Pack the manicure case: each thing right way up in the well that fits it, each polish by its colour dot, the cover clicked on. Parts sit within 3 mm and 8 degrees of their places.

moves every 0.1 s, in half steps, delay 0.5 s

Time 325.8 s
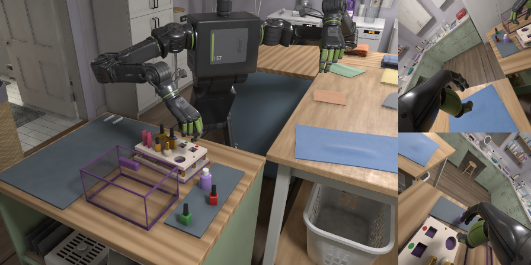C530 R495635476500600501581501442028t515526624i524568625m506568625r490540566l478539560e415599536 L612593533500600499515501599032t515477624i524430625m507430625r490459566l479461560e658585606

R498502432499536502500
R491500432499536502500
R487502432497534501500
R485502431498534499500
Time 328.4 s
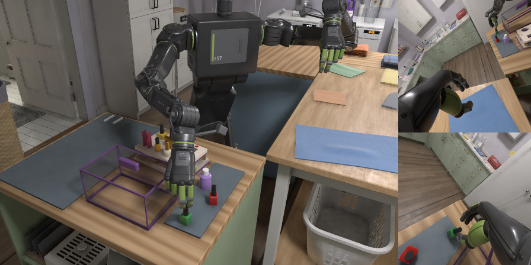C530 R496649418500600500496500400029t515525624i524568625m506569625r490540566l478539560e460603511 L612593533500600499515501599032t515477624i524430625m507430625r490459566l479461560e658585606

R498512506
R500504504
hold
hold
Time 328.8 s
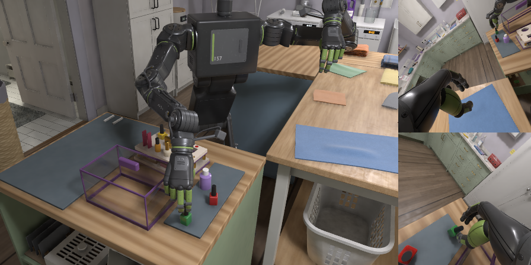C530 R495653418500600500495500400029t515525624i524568625m506569625r490540566l478539560e460604511 L612593533500600499515501599032t515477624i524430625m507430625r490459566l479461560e658586606

Rt500505500i500496500m500495500
hold
Rt500505500i500496500m500495500
Rt500505500i500496500m500495500
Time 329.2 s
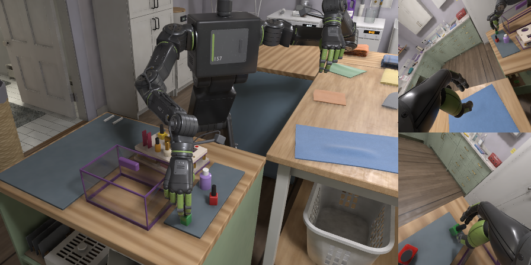C530 R495656419500600500495500400029t515525624i524568625m506569625r490540566l478539560e460605511 L612593533500600499515501599032t515477624i524430625m507430625r490459566l479461560e658586606

Rt500504500i500496500m500495500
Rt500504500i500496500m500494500
Rt500505500i500495500m500494500
Ri500496500m500494500
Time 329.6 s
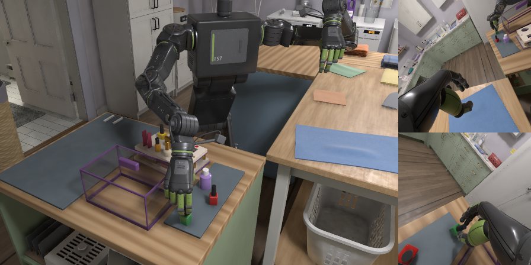C530 R495656419500600500495500400021t515529624i524565625m506564625r490540566l478539560e460605511 L612593533500600499515501599032t515477624i524430625m507430625r490459566l479461560e658586606

Rt500500499i500495500m500499499
Rt500499499i500495500m500500499
Ri500495500
Rt500506499i500500499m500497499r500500499
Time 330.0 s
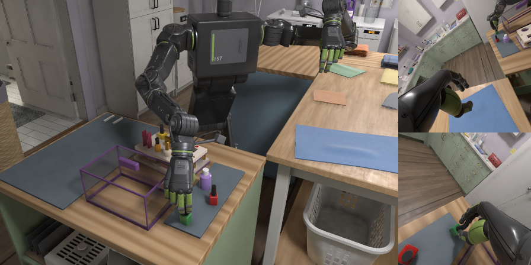C530 R495656419500600500495500400011t515534625i524560625m506559626r490540566l478539560e460605511 L612593533500600499515501599032t515477624i524430625m507430625r490459566l479461560e658586606

Rt501511497i499499498m500494498r500500497l501501498
Rt501509498i499500499m500496499
Ri499498499r500500497l501501497
Ri499497499m499495498r500500497
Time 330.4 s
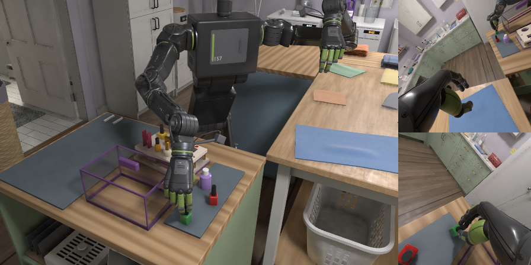C530 R495656419500600500495500400009t515533624i524555626m506557625r490540566l478539560e460605511 L612593533500600499515501599032t515477624i524430625m507430625r490459566l479461560e658586606

Ri499496499l500500498
Rr500500497l500500498
hold
R497498503r500501497l500501498
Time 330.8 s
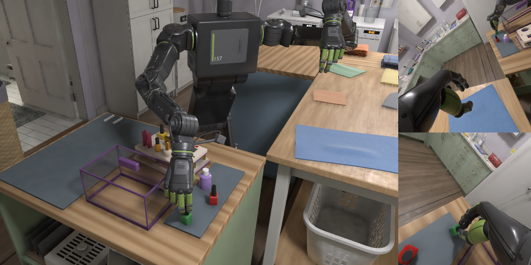C530 R495656419500600500495500400007t516535624i524557625m507557626r490540564l479540558e460605511 L612593533500600499515501599032t515477624i524430625m507430625r490459566l479461560e658586606

hold
hold
Rt500508498r500501499l500501499
hold
R498496504r500501499l500500499
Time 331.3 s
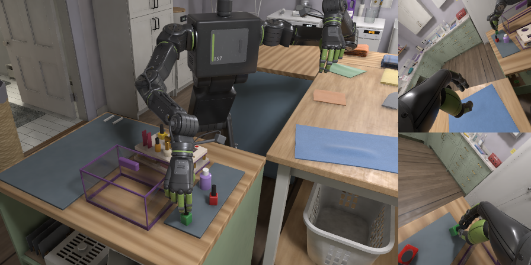C530 R495656419500600500495500400006t516535624i523556625m506556625r490540560l479540555e460605511 L612593533500600499515501599032t515477624i524430625m507430625r490459566l479461560e658586606

R499492502r500501499l500500499
R499484502m500495498
R499474502r500501499
R497464503t499508498
R497454501
